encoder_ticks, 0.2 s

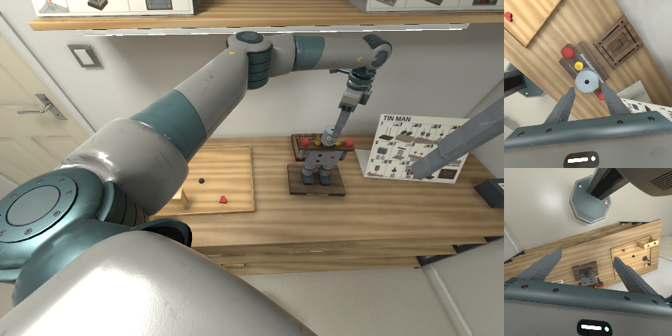R joints 104 36 -64 124 -59 99 -98, 410 -108 1360, -4 19 -98, -26 95 20, 128. L joints 91 17 -95 60 -87 87 137, 763 125 1107, 0 0 -100, 100 7 0, 65. Torso joints 864. Base. Head 36 51. Camera 119 45 1583, 50 37 -78, 59 -81 0
3232,2457,1325,3461,1379,3179,927,128,3088,2240,969,2735,1061,3033,3611,65,864,0,0,2048,2461,2627

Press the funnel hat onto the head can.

3233,2456,1325,3461,1379,3179,928,128,3119,2250,980,2775,1076,3062,3647,33,863,0,0,2048,2461,2627
